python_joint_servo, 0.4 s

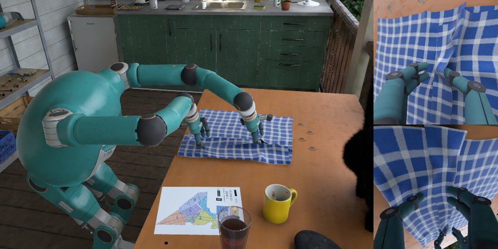R joints 127 37 -86 101 80 -60 6, 505 116 35, 25 34 -91, -4 94 34, 44, tips 0 -31 146, 12 30 146, -12 30 146. L joints 122 37 -85 53 -110 88 -46, 730 173 37, 29 38 -88, 5 -92 -38, 26, tips 0 22 145, 12 -22 146, -12 -21 147. Torso joints 311. Camera 736 -1013 783, -22 83 -50, 97 24 -4
right.servo_j([2.218, 0.654, -1.508, 1.770, 1.394, -1.055, 0.112])
right.gripper.move(0.044)
right.move_thumb(0.000, -0.031, 0.146)
right.move_index(0.012, 0.030, 0.146)
right.move_middle(-0.012, 0.030, 0.146)
left.servo_j([2.121, 0.647, -1.478, 0.932, -1.924, 1.534, -0.802])
left.gripper.move(0.026)
left.move_thumb(0.000, 0.022, 0.145)
left.move_index(0.012, -0.022, 0.146)
left.move_middle(-0.012, -0.021, 0.147)
torso.move(0.311)

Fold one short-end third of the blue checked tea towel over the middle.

right.move_thumb(0.000, -0.032, 0.145)
left.servo_j([2.117, 0.644, -1.471, 0.928, -1.918, 1.522, -0.805])
left.gripper.move(0.013)
left.move_thumb(0.000, 0.015, 0.145)
left.move_index(0.012, -0.014, 0.146)
left.move_middle(-0.012, -0.013, 0.146)
